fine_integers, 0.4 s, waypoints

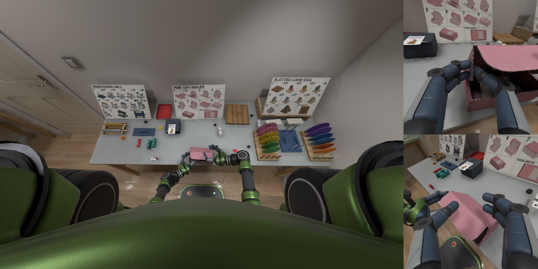R 380 -41 198, 59 65 -47, 72 -69 -6, 43, tips 0 -31 145, 12 29 147, -12 29 147. L 388 86 98, 94 -27 -22, -28 -96 -1, 0, tips 0 8 144, 12 -6 144, -12 -7 145. Base. Head 0 64. Camera 92 0 1048, 43 0 -90, 0 -100 0
38034,-4114,19829,-21954,-8885,-12743,4296,0,-3073,14532,1151,2938,14684,-1152,2927,14676,38802,8645,9834,23085,-3424,18409,0,0,805,14359,1152,-634,14424,-1151,-659,14516,0,0,0,-10,11222

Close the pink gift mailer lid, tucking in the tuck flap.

37944,-1682,16466,-19964,-16084,-8230,4539,0,-3205,14530,1151,3077,14679,-1151,3067,14672,38812,8639,9816,23073,-3444,18420,0,0,-235,13889,1151,509,13897,-1152,-131,14346,1,1,1,1,11218
